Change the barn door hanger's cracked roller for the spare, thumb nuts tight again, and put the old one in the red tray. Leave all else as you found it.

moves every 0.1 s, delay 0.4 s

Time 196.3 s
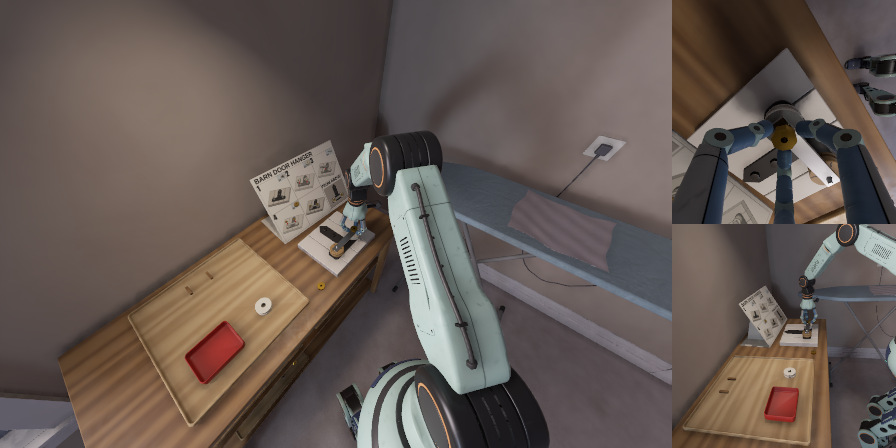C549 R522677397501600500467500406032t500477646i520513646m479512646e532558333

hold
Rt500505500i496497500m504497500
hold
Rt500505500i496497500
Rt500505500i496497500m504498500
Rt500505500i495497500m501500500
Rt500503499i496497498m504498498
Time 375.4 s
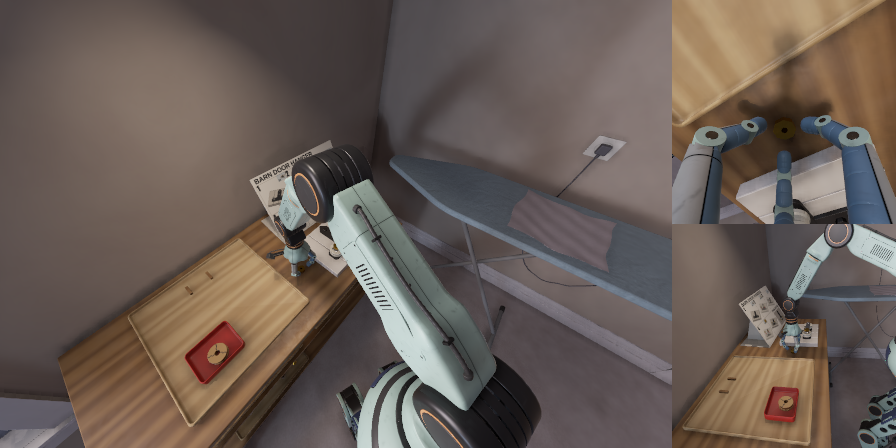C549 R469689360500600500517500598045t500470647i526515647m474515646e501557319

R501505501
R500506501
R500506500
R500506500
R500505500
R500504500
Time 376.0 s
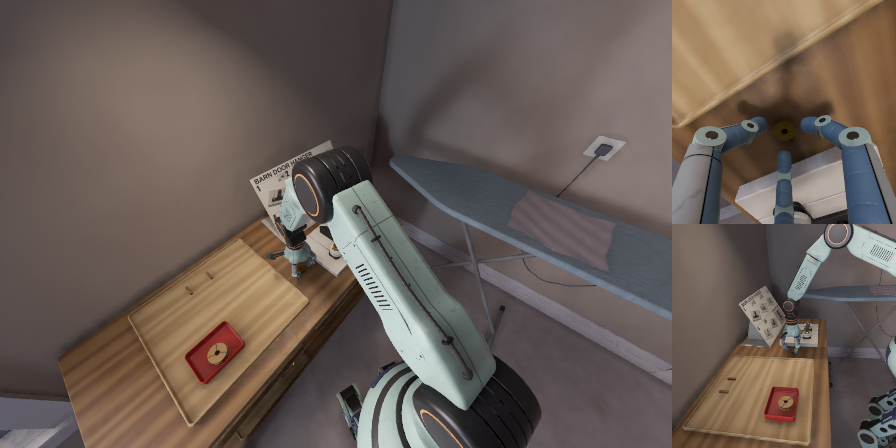C549 R469691360500600500518500598045t500470647i526515647m474515646e501558320

R500504500
hold
hold
Rt500501500i499499500m501499500
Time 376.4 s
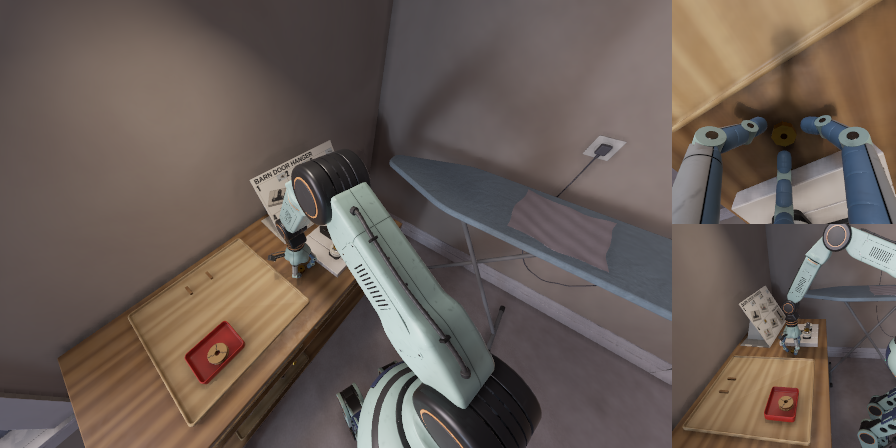C549 R469693360500600500518500598045t500470647i526515647m474515646e501560321

Rt500505500i495497500m504497500
hold
Rt500505500i495497500m504498500
Rt500505500i495497500m504498500
Rt500505500i495497500m504498500
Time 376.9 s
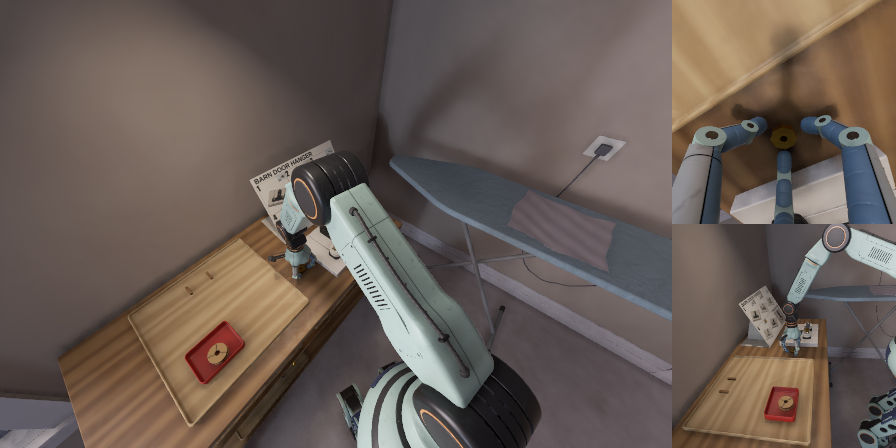C549 R469694360500600500518500598045t500470647i526515647m474515646e501561321

Rt500505500i495497500m504498500
Rt500505500i495497500m504498500
Rt500500499i499500500m504498500
Rt500503499i496497498m503498499
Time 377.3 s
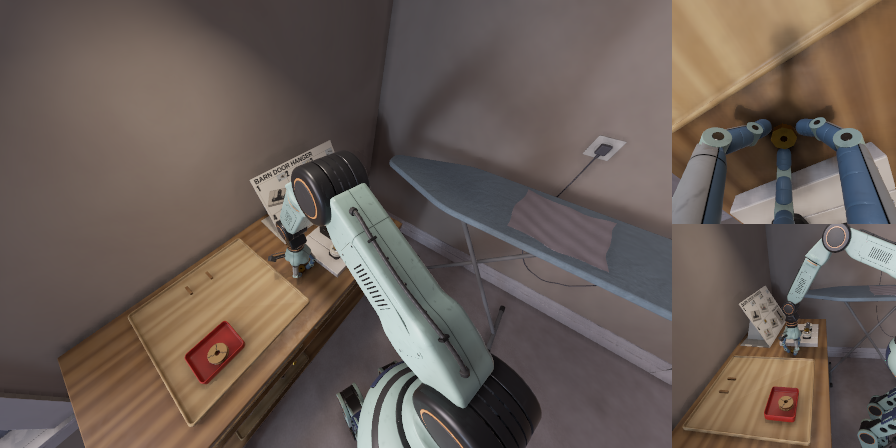C549 R469694360500600500518500598033t500476647i521512647m479513646e501561321

Rt500509496i489494494m509495495
Rt500513494i484491491m514492492
Rt500510496i487492494m511494495
hold
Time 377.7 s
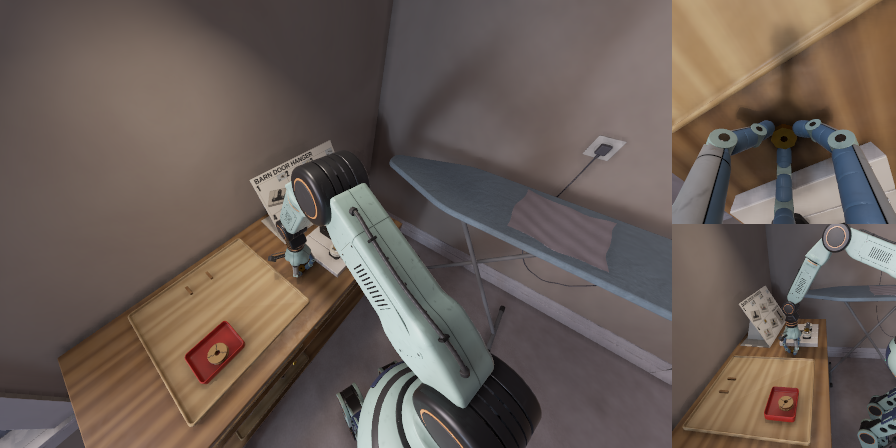C549 R469694360500600500518500598026t500479647i518510648m482511647e501561321

Ri488492494
hold
hold
hold
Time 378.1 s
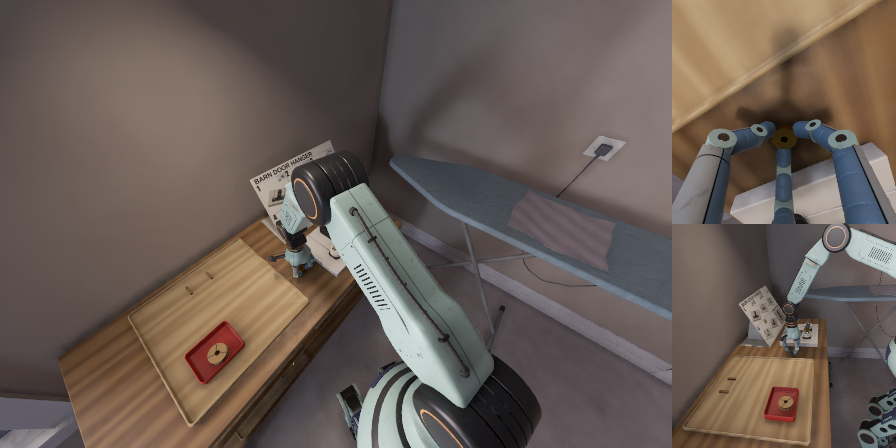C549 R469694360500600500518500598024t500481646i517510647m483510646e501561321

R500495500
R499491500
R500488499500498500500
R500486499500495500500
R500485500500492500500
R500485500500490500500
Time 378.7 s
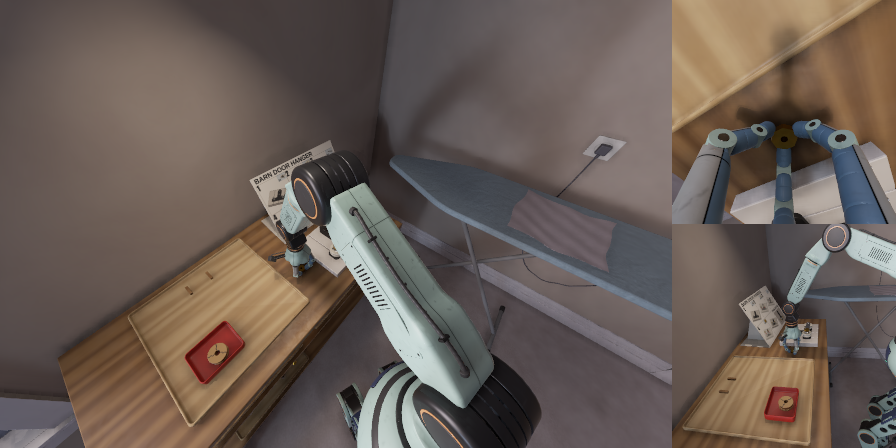C549 R469693360500600500518500598024t500480646i517510647m483510646e501560321

R500484501500489500500
R500483500500488500500
R500482500500487500500
R501481500500486500500
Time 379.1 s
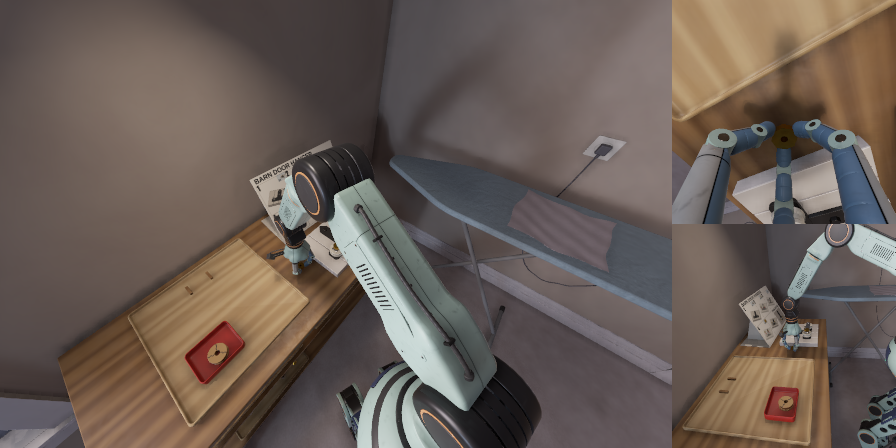C549 R469688360500600500511500599024t500480646i517510647m483510646e502556319

R501480501500486500500
R503480501499486499500i488491493m511495494
R505481503499485499500
R507482506500485500500
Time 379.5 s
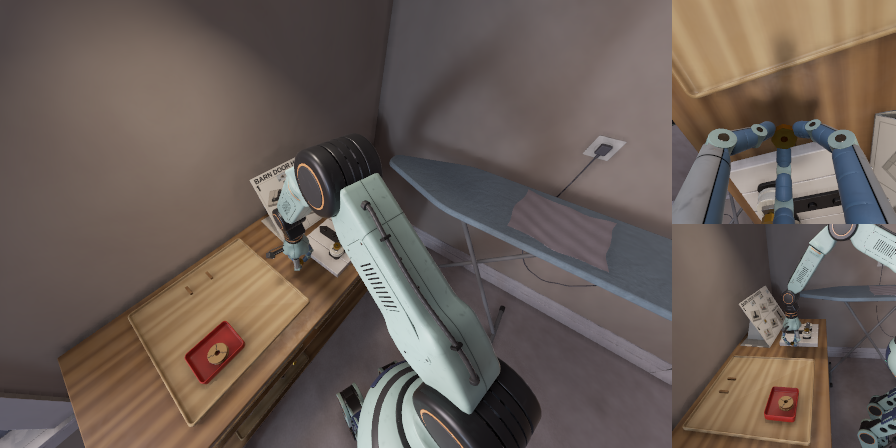C549 R469681360500600500493500600024t500480646i517510647m483510646e504551316

R511485508500485500500
R515489510500484500500m510496496
R517493512500484500500t500510496i486492493m511495496
R518496513500484500500t500511495i484491491m512494494
